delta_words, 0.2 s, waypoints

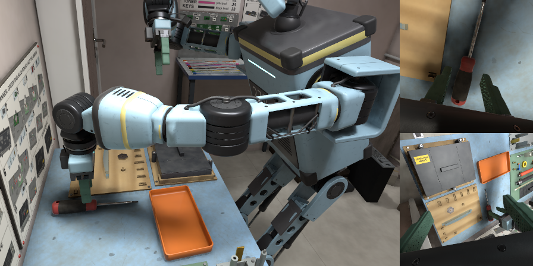R -90 262 873, 15 85 -51, 24 -53 -81, 110. L -231 489 557, 1 100 0, 27 0 -96, 46. Base. Camera 1399, 4 48 88, 100 -9 0

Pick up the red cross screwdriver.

R right 0 tipaway 0 L down 39 near 1 tipaway 0 B501499500
